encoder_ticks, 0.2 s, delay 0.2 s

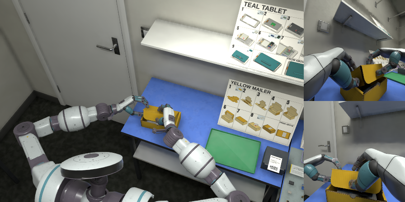R joints 90 56 -56 129 27 -49 87, 739 -71 931, 36 60 -71, 91 -5 42, 37, tips 22 29 153, 30 85 154, 6 89 155. L joints 99 57 -75 112 76 -1 36, 763 34 908, 16 -84 -51, -77 22 -60, 32, tips 21 -32 153, 30 -83 154, 6 -85 155. Torso joints 280. Base. Camera -277 -493 2487, 56 25 -79, 34 -94 -6
3070,2684,1411,3513,2353,1491,3041,37,22,29,153,30,85,154,6,89,155,3178,2692,1194,3323,2916,2037,2454,32,21,-32,153,30,-83,154,6,-85,155,280,0,0,2048

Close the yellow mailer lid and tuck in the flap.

3066,2682,1411,3512,2347,1493,3044,21,22,35,152,30,83,153,6,85,154,3352,2723,985,3320,2925,2123,2521,32,21,-32,153,30,-85,154,6,-85,154,282,0,0,2048
